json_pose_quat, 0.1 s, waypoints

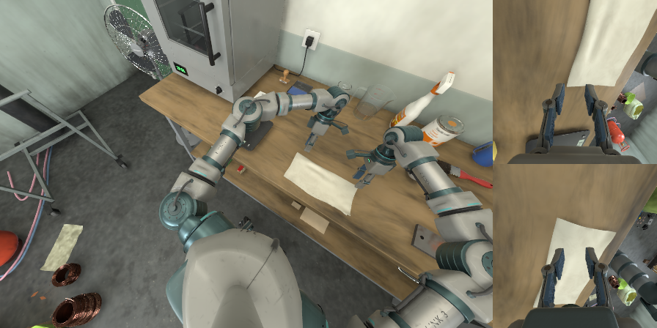R 552 -127 986, -21 -11 -97, -85 -47 23, 35. L 571 108 975, -31 -5 -95, -90 -31 31, 34. Base. Camera 85 43 1589, 34 31 -89, 66 -75 0
{"right": {"position": [0.552, -0.127, 0.986], "rotation": [0.100, 0.854, -0.507, -0.064], "gripper": 0.035}, "left": {"position": [0.571, 0.108, 0.975], "rotation": [0.113, 0.802, -0.577, -0.110], "gripper": 0.034}, "base": [0.000, 0.000, 0.000]}

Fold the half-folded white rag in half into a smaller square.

{"right": {"position": [0.525, -0.111, 0.996], "rotation": [0.082, 0.907, -0.412, -0.044], "gripper": 0.038}, "left": {"position": [0.565, 0.080, 0.990], "rotation": [0.091, 0.888, -0.440, -0.096], "gripper": 0.040}, "base": [0.001, 0.000, -0.001]}
